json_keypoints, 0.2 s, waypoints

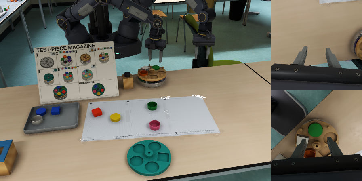R 314 267 127, 0 0 -100, 66 75 0, 56. L 450 491 170, -1 0 -100, -35 -94 0, 49. Base. Camera 1547 -141 722, -83 19 -53, 24 97 -3
{"right": {"points": [314.6, 266.9, 246.7, 289.2, 238.4, 126.7, 339.3, 295.7, 126.7]}, "left": {"points": [450.6, 491.5, 290.2, 437.9, 458.5, 170.4, 462.0, 523.7, 170.1]}, "base": [0.0, 0.0, 0.000]}

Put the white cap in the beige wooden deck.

{"right": {"points": [354.6, 256.3, 260.0, 328.7, 228.4, 140.0, 379.5, 285.1, 140.0]}, "left": {"points": [451.0, 491.4, 290.0, 438.3, 458.5, 170.2, 462.3, 523.7, 169.9]}}
